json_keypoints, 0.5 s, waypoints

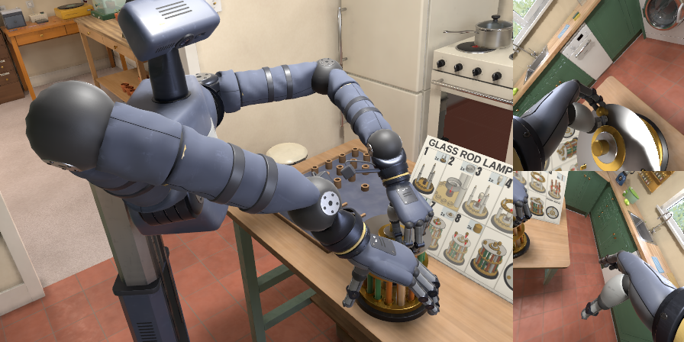R 414 -372 340, 0 0 -100, 100 0 0, 96, tips 15 -12 123, 21 106 124, 4 106 125, -13 107 122, -28 104 102. L 512 -84 204, 0 0 -100, -37 93 0, 15, tips 15 -31 125, 25 -61 126, 6 -61 126, -10 -43 56, -22 -41 51. Base. Camera 287 -917 892, -8 87 -49, 99 3 -11
{"right": {"points": [414.1, -372.2, 459.9, 356.0, -372.1, 339.9, 472.0, -372.0, 339.8], "thumb": [14.9, -12.0, 123.1], "index": [21.1, 105.6, 124.2], "middle": [3.9, 106.2, 125.3], "ring": [-12.6, 106.7, 121.6], "little": [-28.2, 104.4, 102.2]}, "left": {"points": [512.2, -83.9, 324.0, 506.0, -67.5, 204.0, 519.0, -100.0, 204.0], "thumb": [14.6, -30.9, 124.8], "index": [24.6, -60.8, 126.0], "middle": [6.3, -60.9, 126.2], "ring": [-10.0, -43.2, 55.7], "little": [-21.7, -41.5, 50.7]}, "base": [0.0, 0.0, 0.000]}

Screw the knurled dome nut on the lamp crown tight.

{"right": {"points": [413.7, -372.3, 460.1, 355.6, -372.3, 340.1, 471.6, -372.2, 340.1]}, "left": {"points": [511.6, -84.1, 324.4, 502.2, -60.5, 204.5, 521.2, -107.1, 204.4], "thumb": [14.5, -23.6, 124.5], "index": [24.6, -68.7, 125.4], "middle": [6.3, -69.4, 125.6], "ring": [-10.0, -40.6, 59.9], "little": [-21.7, -39.9, 55.3]}, "base": [0.0, 0.0, -0.001]}
